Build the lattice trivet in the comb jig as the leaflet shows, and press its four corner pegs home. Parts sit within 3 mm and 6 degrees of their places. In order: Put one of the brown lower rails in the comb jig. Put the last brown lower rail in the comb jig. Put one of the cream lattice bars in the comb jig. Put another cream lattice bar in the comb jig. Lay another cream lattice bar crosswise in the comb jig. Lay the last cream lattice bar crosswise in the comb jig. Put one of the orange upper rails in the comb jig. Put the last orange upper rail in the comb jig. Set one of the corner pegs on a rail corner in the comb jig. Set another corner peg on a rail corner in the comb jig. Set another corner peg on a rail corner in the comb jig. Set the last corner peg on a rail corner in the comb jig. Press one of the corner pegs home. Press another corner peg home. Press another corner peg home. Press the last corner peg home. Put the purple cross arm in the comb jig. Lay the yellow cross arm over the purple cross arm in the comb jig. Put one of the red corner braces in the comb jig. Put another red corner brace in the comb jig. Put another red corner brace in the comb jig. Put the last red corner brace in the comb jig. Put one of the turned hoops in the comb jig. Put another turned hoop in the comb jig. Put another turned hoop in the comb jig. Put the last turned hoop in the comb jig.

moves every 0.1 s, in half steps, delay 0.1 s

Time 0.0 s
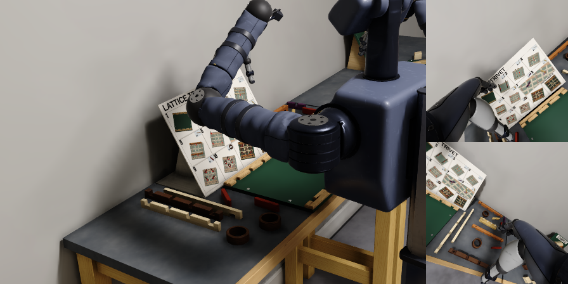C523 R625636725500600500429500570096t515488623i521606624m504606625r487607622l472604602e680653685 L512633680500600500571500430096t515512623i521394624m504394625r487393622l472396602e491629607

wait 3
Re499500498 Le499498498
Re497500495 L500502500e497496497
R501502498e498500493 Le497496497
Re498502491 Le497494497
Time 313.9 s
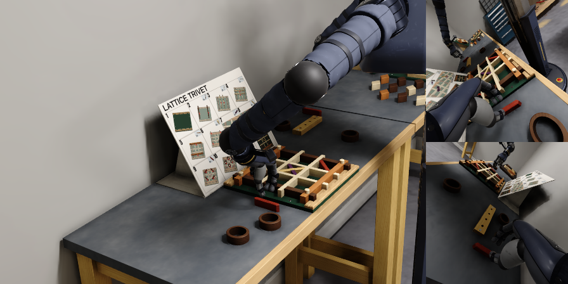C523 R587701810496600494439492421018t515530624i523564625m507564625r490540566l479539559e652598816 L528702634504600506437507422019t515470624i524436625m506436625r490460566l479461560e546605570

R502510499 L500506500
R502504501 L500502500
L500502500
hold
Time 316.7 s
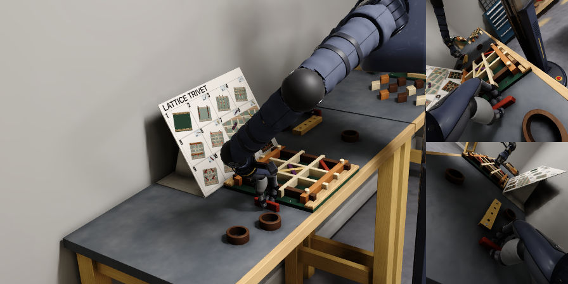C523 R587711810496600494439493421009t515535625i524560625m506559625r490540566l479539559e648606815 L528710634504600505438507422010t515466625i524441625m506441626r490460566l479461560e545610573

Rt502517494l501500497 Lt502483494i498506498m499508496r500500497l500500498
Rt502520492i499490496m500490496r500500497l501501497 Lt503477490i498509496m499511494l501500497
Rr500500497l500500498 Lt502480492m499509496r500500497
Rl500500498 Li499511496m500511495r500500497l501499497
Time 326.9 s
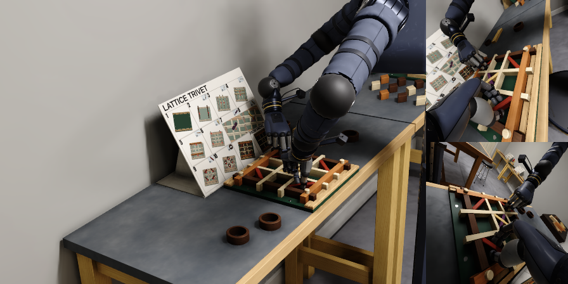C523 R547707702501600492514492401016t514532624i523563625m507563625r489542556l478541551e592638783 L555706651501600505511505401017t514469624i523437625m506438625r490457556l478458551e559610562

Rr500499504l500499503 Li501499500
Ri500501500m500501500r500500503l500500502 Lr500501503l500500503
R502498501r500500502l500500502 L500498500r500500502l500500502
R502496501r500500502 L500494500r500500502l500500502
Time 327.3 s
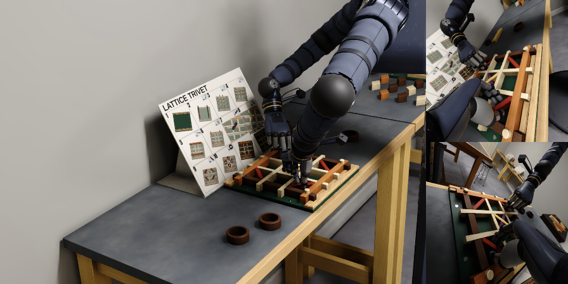C523 R547707702501600492514492401017t515531624i523563625m507563625r490540561l478539555e592638783 L555706651501600505511505401018t514469624i524437625m506436625r490459562l479460557e559610562

R500492500r500500502 L500492500
R500488500r500500502l501500502 L500490500r500500502
R500482500r500500502 L500484500l500501501
R501476498r500500502 L500478500r500501502
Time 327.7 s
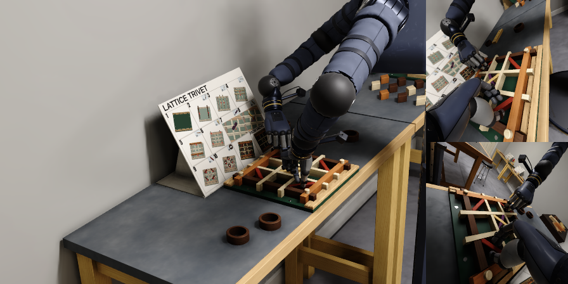C523 R548705702501600492514492401018t515530624i523564625m507564625r490540564l479539557e592638784 L555705651500600505511505401018t514469624i524436625m506436625r490459565l479460559e559609561

R500470500l500500501 L500474500
R500470500 L500474500
R499474502 L502474501
R502480501 L502480501
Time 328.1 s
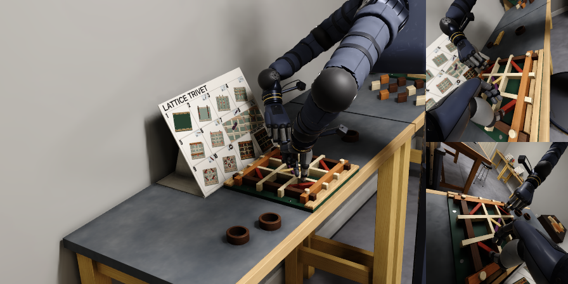C523 R547699701501600492514492401018t515530624i523564625m507564625r490540566l479539559e592636786 L555699651500600505511505401018t514469624i524436625m506436625r490460566l478461560e559606560

R500486500 L500486500
R500492500
R500496500 L500498500
hold
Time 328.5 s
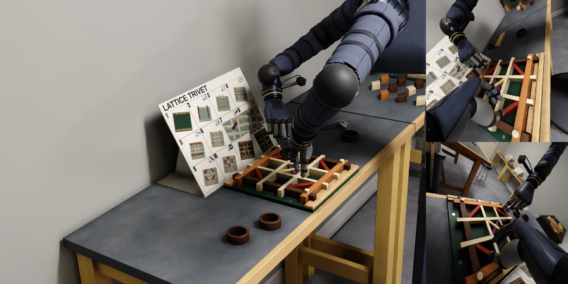C523 R548696702501600492514492401018t515530624i523564625m507564625r490540566l479539559e592634787 L555696651500600505511505401018t514469624i524436625m506436625r490460566l478461560e560604559

hold
R509500506t500495500i500505500m499504500 L495498495500502500500t501505500i500496500m500496500
R523500515500504500500t500486500i500513500m499513500 L490498485500504500500t501513500i500488500m500488500
R542500528502506501500t500479500i500520500m500521500e536488537 L481500470498506499500t500520500i500480500m500480500
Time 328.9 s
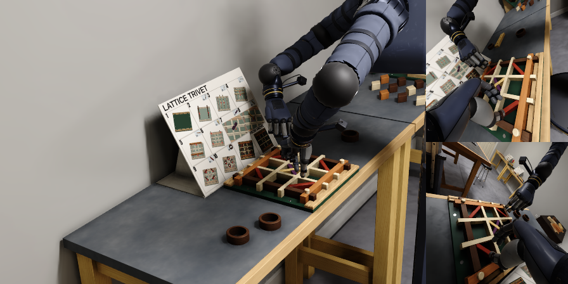C523 R548696702501600492514492401020t515530624i523565625m507565625r490540566l479539559e592634787 L555696650501600505511505401020t515470624i524436625m506436625r490460566l478461560e560603559

R557498540502508501500t500477500i500522500m500522500 L474500460498508501500t500523500i500477500m500477500
R561500543502508501500 L472498459499508502500
R559502541501508498500 L472500459500508500500
R559500541501508498500 L470500457498510499500
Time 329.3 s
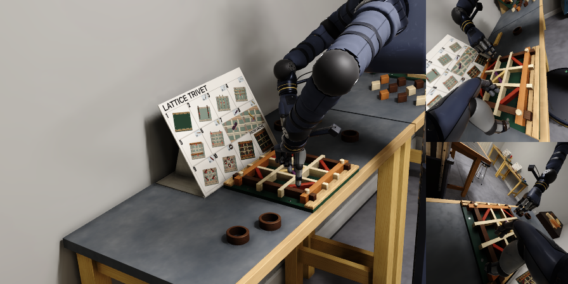C523 R561696711500600493507493400070t515504625i523590625m506589625r490540566l479539559e603631797 L549696641500600504504504400070t515495624i524410626m506410626r490460566l478461560e560596558

R564500546502510499500 L467500454498510499500
R570500548502510501500 L466500451500510500500
R574500549502510501500 L468498450500510500500
R573498551502510499500 L468498452499510502500
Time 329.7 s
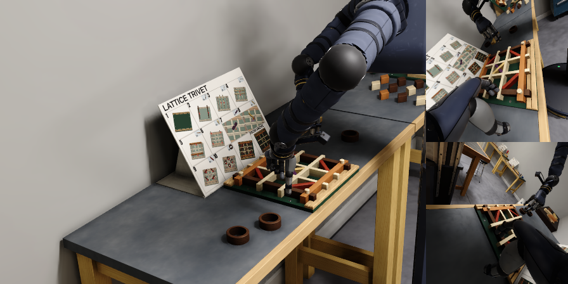C523 R576696722500600494500494400073t515503624i523591625m506590625r490540566l479539559e618626806 L541696631501600504497504400073t515497624i524409625m506409625r490460566l478461560e563593556

R569500550502508499500 L468500452498510501500
R568500547502508499500 L466500451498510499500
R570500548502510499500 L464500451498510499500
R570500548502510501500 L466502456498510499500
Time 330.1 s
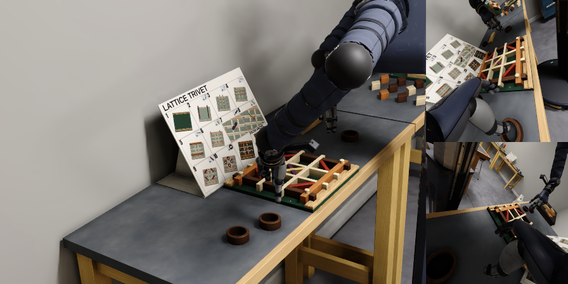C523 R591695733500600496492496400073t515503624i523591625m506590625r490540566l479539559e635616812 L534695620500600503490503401073t515497624i524409625m506409625r490460566l478461560e565592554

R570500548502510501500 L473504462500508500500
R565502545502510499500 L481510472499506502500
R555508540501508498500 L489516480498504501500
R540516528500504500500 L492520490
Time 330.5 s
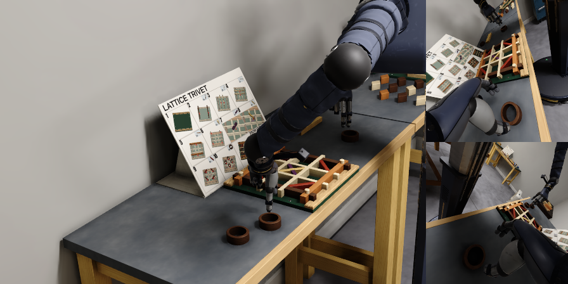C523 R606696743500600498485498401073t515503624i523591625m506590625r490540566l479539559e649603815 L529697612500600502484502401073t515497624i524409625m506409625r490460566l478461560e565592555

R519524515 L497522497
R507528506 L500522500
R501528502 L500520500
R500522500 L500516500
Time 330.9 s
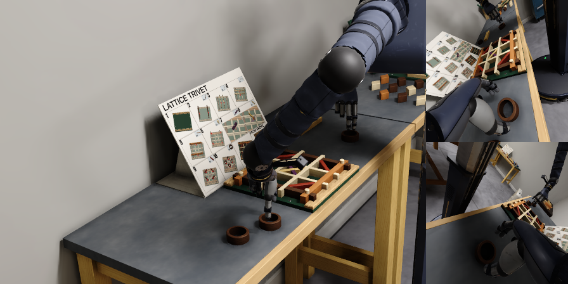C523 R610701746499600498484498401073t515503624i523591625m506590625r490540566l479539559e651601815 L528702611500600502484502401073t515497624i524409625m506409625r490460566l478461560e562594556

R499512498500502500500 L500510500
R500506500 L500504500
R499504502 L500502500
hold
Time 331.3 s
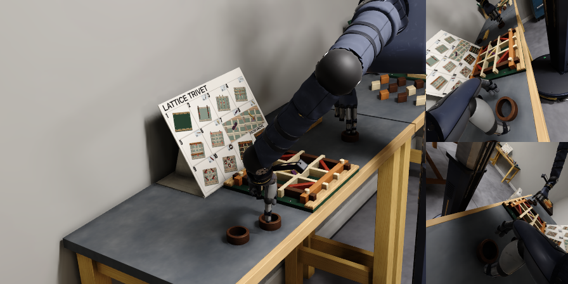C523 R610704746499600498483498402073t515503624i523591625m506590625r490540566l479539559e651603815 L528704611500600502484502401073t515497624i524409625m506409625r490460566l478461560e561596557

R500500500
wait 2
R500502500 L501502498
R500506500 L501506498
R500512500501498498500 L502512501
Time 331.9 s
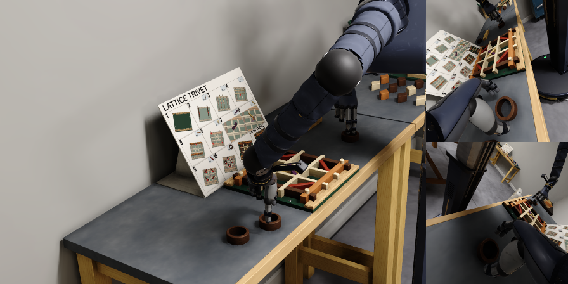C523 R610704746499600498483498402073t515503624i523591625m506590625r490540566l479539559e650603815 L528704611500600502484502401073t515497624i524409625m506409625r490460566l478461560e561596557

R500516500 L502518501501502498500
R500518500 L500518500
R502516501 L500516500500500500500
R500514500 L500514500
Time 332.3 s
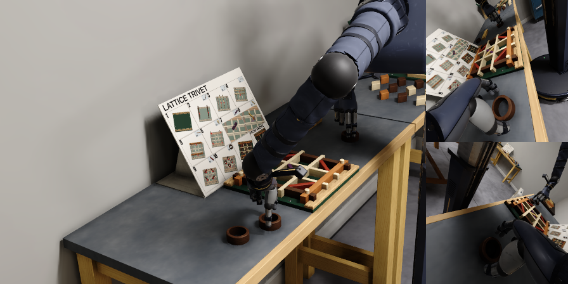C523 R610708746500600498484498401073t515503624i523591625m506590625r490540566l479539559e649606815 L528708611501600502483502401073t515497624i524409625m506409625r490460566l478461560e559598558

R501512498 L500510500
R501508498 L500508500
R500504500 L500506500
R499502502
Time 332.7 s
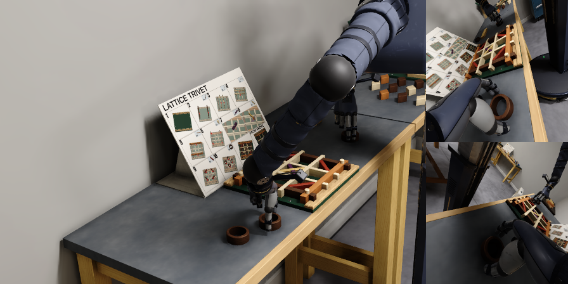C523 R610710746500600498484498401073t515503624i523591625m506590625r490540566l479539559e649608814 L528710611501600502483502401073t515497624i524409625m506409625r490460566l478461560e558599559

hold
hold
Rt500504500i500494500m500496500 Lt500495500i500504500m500504500
Rt500510500m500495500 Li500510500m500510500
Rt500505500i500494500m500495500 Lt500495500i500505500m500505500
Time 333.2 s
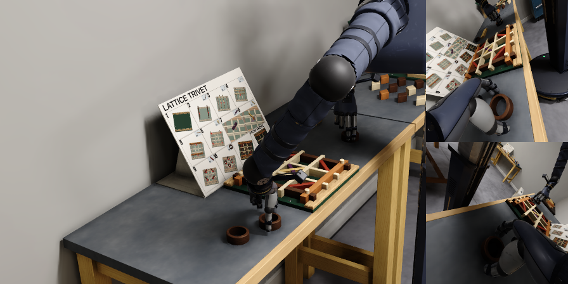C523 R610710746500600498484498401071t515503624i523590625m506590625r490540566l479539559e649608814 L528710611501600502483502401072t515496624i524410625m506410625r490460566l478461560e558600559

Rt500504500i500494500m500495500 Lt500495500i500505500m500505500
Rt500504500m500495500 Lt500495500i500503500m500503500
Ri500498500m500499500
Rt500514499i500494500m500494499r500500498l500501499 Lt500494500i499503500m500504499r500500499
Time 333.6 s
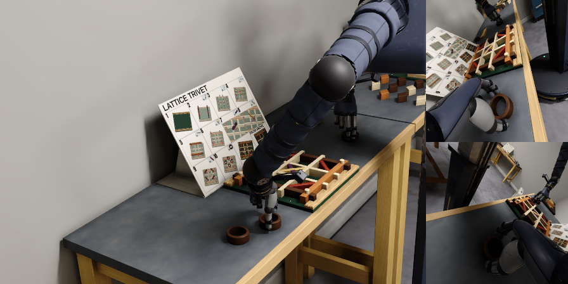C523 R610710746500600498484498401058t515510624i523582625m506584625r490540566l479539559e649608814 L528710611501600502483502401059t515491624i524417626m506417626r490460566l478461560e558600559

Rt501523496i499489499m500490498r500500497l501500497 Lt501486499i499506500m500506499r500500497l501499498
Rt502523496i499487499 Lt501481498i499509499m500508498
Rt502519497m500490498r500500497l501500497 Lt501484498i500508499r500500497l501499497
Rt501514498i499491499m500492499r500500497 Lt500486499r500500497
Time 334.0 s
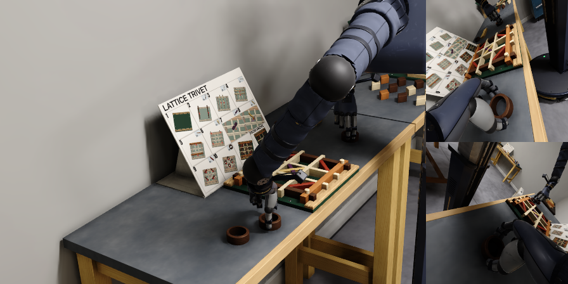C523 R610710746500600498484498401052t515514624i524581625m506582625r490540563l479539557e649608814 L528710611501600502483502401054t516487624i524419626m506419625r490460564l479461558e558600559

Rt501509499i499493499m500494499l500500498 Lt500490499i499506499m500506499r500500497l500500498
Rt500507500i500495500m500496500r500500497l500500498 Lt500492500i499505500m500505500r500500497l500500498
Rt500505500i500496500m500498500l500500498 Lt500495500i499503500m500503500r500500497l500500498
R500496500t500504500i500497500m500499500r500501499l500501499 L500496500t500496500i500502500r500499498l500499498
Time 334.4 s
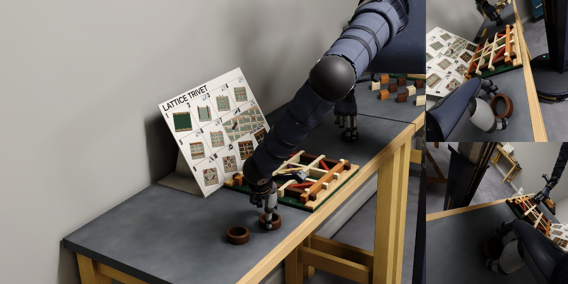C523 R610710746500600498484498401053t515513624i524581625m506581625r490540561l479539555e649608814 L528710611501600502483502401054t515488625i524420625m506420625r491460561l479460556e558600559

R500492500r500502500l500501500 L500494500m500502500
R500484500r500501501l500501501 L500488500r499499501l500500501
R500476500t501506500i499496500m500498500 L502482499t500494500i500503500l500500501
R501468498 L502476501t500494499m500503499
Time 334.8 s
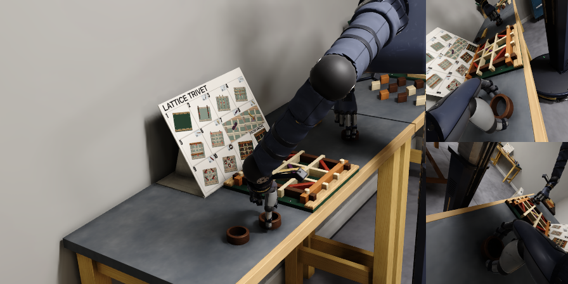C523 R610708746500600498484498401054t515512625i524581625m506581625r490541559l479540554e649606814 L528709611501600502483502401055t515489625i524419625m506419626r490459559l479459554e559599559

R499462498 L501472502r500499500
R495456495t501507500m500497500r500501499 L501466504r500499499l500500499
R492452490t500507499l500500499 L502460507
R483458479500498500500 L502458509
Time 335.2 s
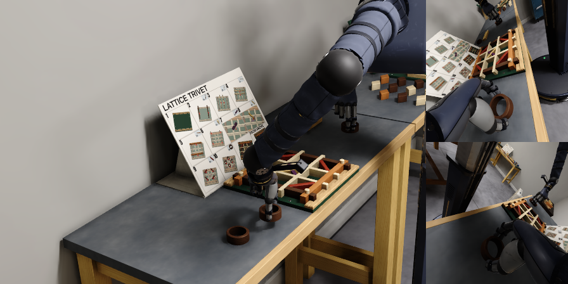C523 R609700746500600498484498401054t515512625i523581625m506581625r490541560l479541554e651601815 L529703612501600502483502401055t515489624i524419626m506419625r490459560l478459555e562595556

R472470467500494500500 L504462516500498500500
R457484453500492500500e457542499 L507470529500496500500t500495500
R447494442500490500500t500506500m500498499 L509480542500492500500r500500501l501500501
R443500437500490500500t500505500i500497500l500500501 L512490555501490498500
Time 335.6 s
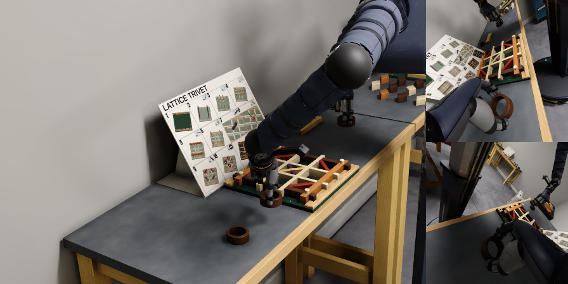C523 R603693738500600498487498401054t515512624i523581625m506581626r490542559l478541553e647605815 L530694615500600502484502401055t515489624i524419626m506419625r490458559l478459554e565592554

R443500435498490499500r500500501 L516498564501488498500
R443498435498490499500i500496500 L518500569500486500500e474504514
R445498435500490500500t501507500 L518498569502486501500
R443498435500490500500 L517498569500488500500
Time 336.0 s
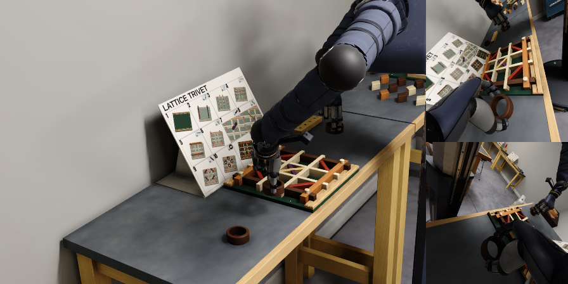C523 R591693724501600498495498400054t515512624i524581626m506581625r490542560l478541554e631620811 L533693629501600501494501400055t515489624i524420626m506420625r490458560l479459555e562593556

R441500434500490500500r500500499 L518502569500488500500
R441500434499488502500l501500499 L518500569500486500500
R443500437499490502500 L518498569500486500500e470522525
R445500437500490500500 L517496569500488500500
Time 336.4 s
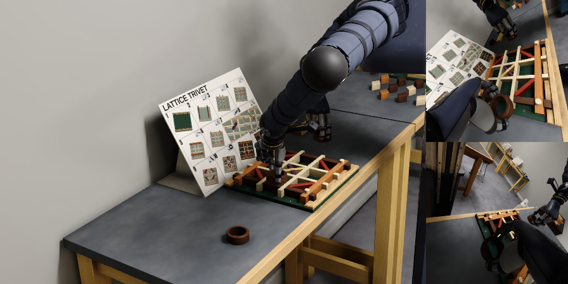C523 R578693709501600498504498400054t515512625i524581626m506581625r490542559l478540554e613632801 L537693644501600501503501400055t515489624i524420626m506420625r490458560l479459555e553595561

R445500435500490500500 L518500565501488498500
R450502441498490499500 L512506555502488501500
R457504451498492499500 L508512539502490501500
R472512467499494502500 L505516520
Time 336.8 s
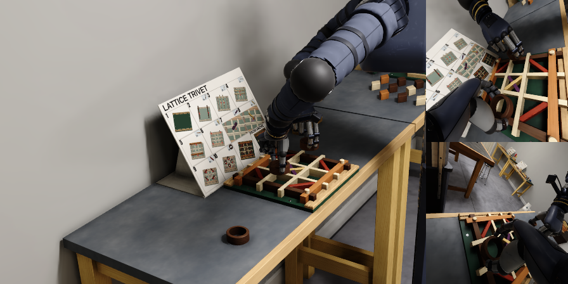C523 R567693697502600498511498401054t515512625i524581626m506581625r490542559l479540553e598637788 L540693658501600502511502401055t515489624i524420626m506420625r490458560l479459555e549604567

R488520484 L502520507
R497524495 L501522502
R500520500 L500518500
R499514502 L498512499
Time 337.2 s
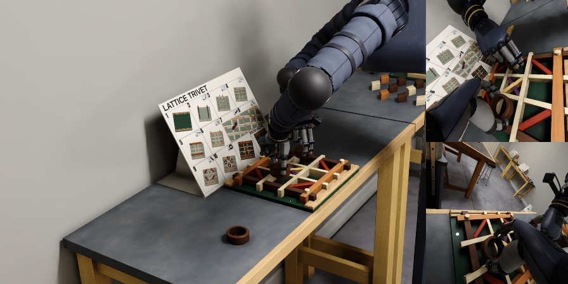C523 R562697691501600498514498401054t515512625i524581626m506581625r490542559l479540553e594639783 L541698662501600502514502401055t515489624i524420626m506420625r490458560l479459555e548608569

R500510500 L500508500
L500504500
Lm501502500
hold
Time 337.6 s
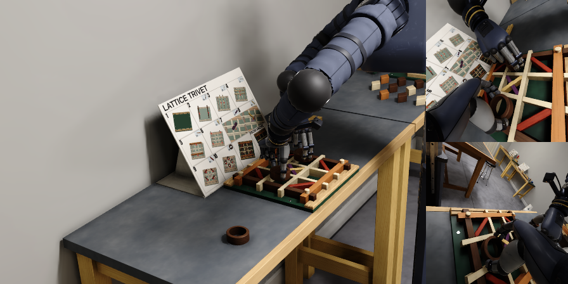C523 R562700691501600498514497401054t515512625i524581626m506581625r490542559l479540553e594640782 L540700662501600502514502401055t515489624i524420626m506420625r490458560l479459555e548609570

L500500500
R499500502 Lm500502500
hold
hold
R500500500501500498500 Lt501496500i499502500
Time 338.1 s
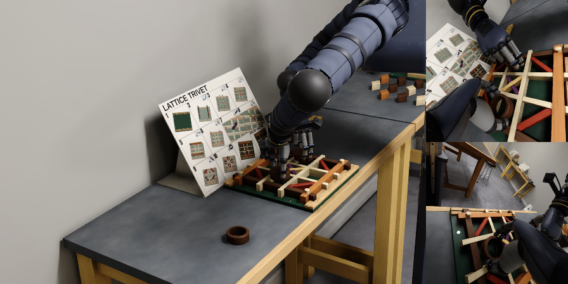C523 R562700691501600498514497401054t515512625i524581626m506581625r490542559l479540553e594640782 L540700662501600502514502401055t515489624i524420626m506419626r490458560l479459555e548609570

Lr500501501
R500500500502500499500 Ll500501501
R500502500 L499502502498498501500t500494500
R500502500501500498500 Li500503500
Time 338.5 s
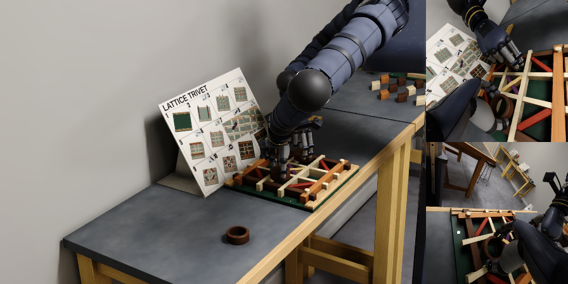C523 R562700691502600499514498401054t515512625i524581626m506581625r490542559l479540553e594640782 L540700662501600502514502401055t516489624i524419626m506419626r490459561l479460555e548609570

R501504498 L502502501500500500500m500503500r500499499l500499499
R500504500 L500504500
R502504501
L502502501
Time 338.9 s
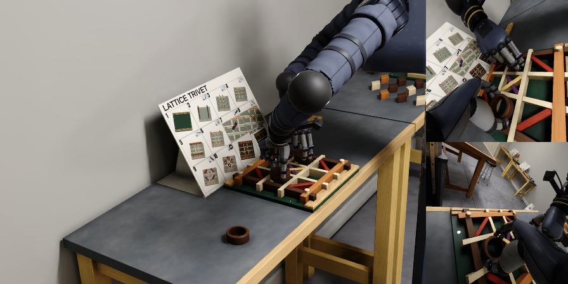C523 R562700691503600499514498401054t515512625i524581626m506581625r490542559l479540553e594640782 L540701662500600501515501401055t516489624i524419626m506419626r490459561l478460555e548610570

Lt500495499m500502499
Lt500496500
Ll501501501
Li500502500r500500501
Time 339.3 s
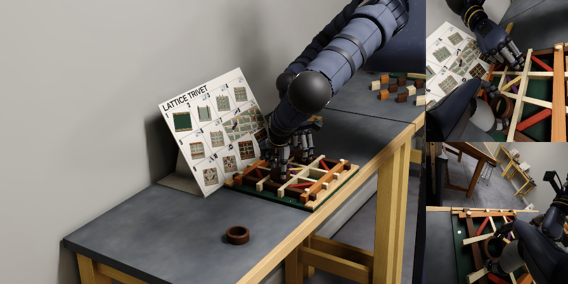C523 R562701691503600499514498401054t515512625i524581626m506581625r490542559l479540553e594640782 L540701662501600501515501401055t516489624i524419626m506419625r490458560l478459555e548610570

Lt500495500
Lt500494500
R501500498 Lr500500499l500500499
L500500500502500501500
R499500498 Lt500494500i499503500m500503500
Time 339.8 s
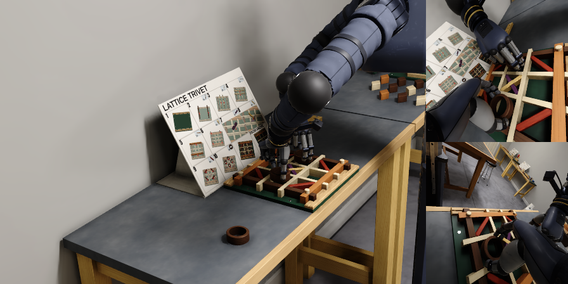C523 R562701691503600499514498401054t515512625i524581626m506581625r490542559l479540553e594640782 L540701662501600501515501401055t516489625i524419626m506419625r490459561l479460555e548610570

Lr500500499l500499499
R500502500 L500502500t500493499i499504499
R500504500 L500504500
R500504500 L500504500t500494499
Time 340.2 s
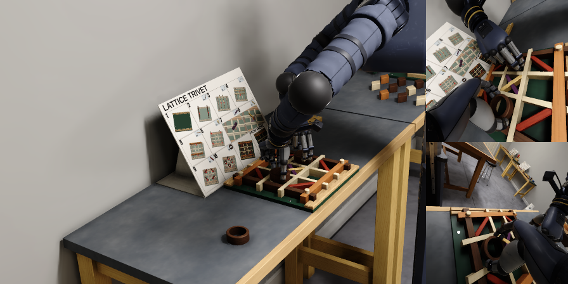C523 R562701690503600499514498401054t515512625i524581626m506581625r490542559l479540553e594640781 L540701662500600502515502401054t516489625i524419626m506419626r490459560l478459554e548611570

R500504500 Lt500495500i500503500
R502506501 L500504500i500502500
L500504500t500496500m500502500r500500501l500501501
R500504500 L500504500
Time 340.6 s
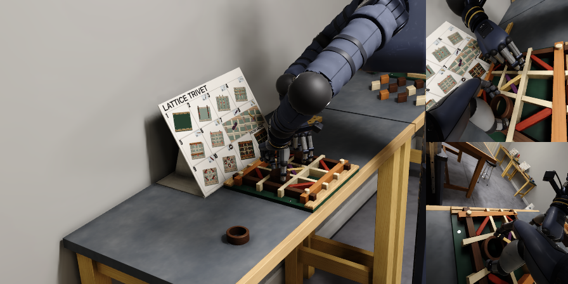C523 R562702690503600499514498401054t516512625i524581626m506581625r490542559l479540553e594641781 L540702662500600502515502401055t515489624i524419625m506420626r490459560l478459554e548611570

R499504502 L500504500
R500504500 L500504500r500500501l501500501
R500504500 L500506500
R500504500
